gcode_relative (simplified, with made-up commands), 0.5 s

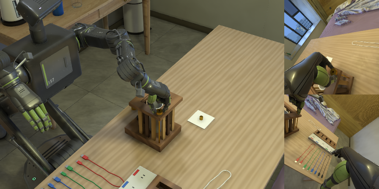R 368 -326 306, 0 0 -100, 100 0 0, 96, tips 15 -12 123, 21 106 124, 4 106 125, -13 107 122, -28 104 102. L 627 25 215, 0 1 -100, -66 -75 0, 10, tips 14 -29 124, 15 -62 125, 7 -45 62, -11 -43 56, -22 -42 51. Base. Camera 1195 -809 1128, -47 61 -64, 80 59 -3

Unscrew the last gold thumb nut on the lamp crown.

T2 G91 G1 X-0.1 Y0.0 Z-1.0 A0.1 B-0.1 C0.1 S16.5
T2 M100 (thumb) -4.0 22.2 5.4
T2 M100 (index) -2.0 -19.8 5.1
